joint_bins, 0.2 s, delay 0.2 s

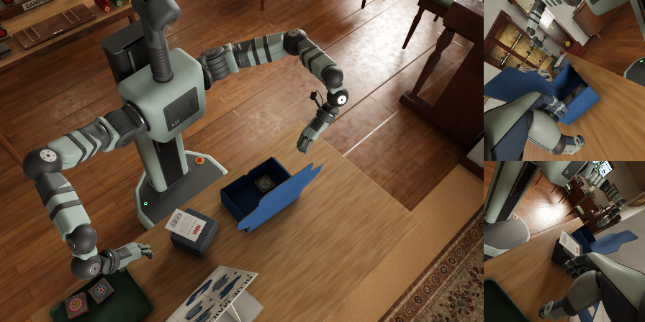R joints 162 56 -2 86 45 -68 -152, 400 -434 901, 5 0 -100, 4 100 1, 68, tips 13 -1 105, 18 79 105, 3 79 105, -10 80 102. L joints 116 53 72 81 68 -50 -138, 494 246 919, 0 -9 -100, -2 100 -9, 44, tips 13 -10 104, 18 -68 105, 4 -67 105, -11 -68 102. Torso joints 605. Base. Camera 873 -478 2017, -37 39 -84, 71 70 1

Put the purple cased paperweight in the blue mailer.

111 125 114 105 114 110 115 215 128 128 128 128 128 128 128 128 128 128 128 128 128 128 128 128 128 128 128 140 128 128 128 128 128 128 128 128 128 128 128 128 128 128 128 128
